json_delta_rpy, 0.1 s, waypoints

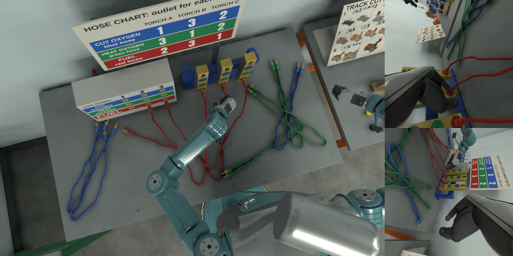R 448 -391 253, 57 -30 -77, 46 89 0, 10, tips 15 29 124, 15 65 125, 7 44 74. L 556 39 117, 53 16 -83, -32 95 -2, 10, tips 15 -29 125, 15 -65 125, 6 -43 74. Base. Camera 268 243 1274, 18 -5 -98, -27 -96 0

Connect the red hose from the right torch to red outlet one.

{"right": {"position": {"x": -0.1, "y": 0.1, "z": -0.1}, "rotation": {"roll": -0.1, "pitch": 0.0, "yaw": -0.1}, "thumb": {"thumb_x": 0.5, "thumb_y": -0.9, "thumb_z": 0.0}, "index": {"index_x": -0.3, "index_y": 0.4, "index_z": 0.0}, "middle": {"middle_x": -0.1, "middle_y": -0.4, "middle_z": -0.1}}, "left": {"position": {"x": -5.7, "y": 99.1, "z": -3.1}, "rotation": {"roll": 1.1, "pitch": -2.7, "yaw": 8.5}, "grip": 0.11, "thumb": {"thumb_x": 0.0, "thumb_y": 1.2, "thumb_z": 0.1}, "index": {"index_x": 0.2, "index_y": 0.0, "index_z": 0.1}, "middle": {"middle_x": -0.1, "middle_y": -0.1, "middle_z": 0.2}}, "base": {"forward": 0.0, "left": 0.3, "turn_left": 0.0}}
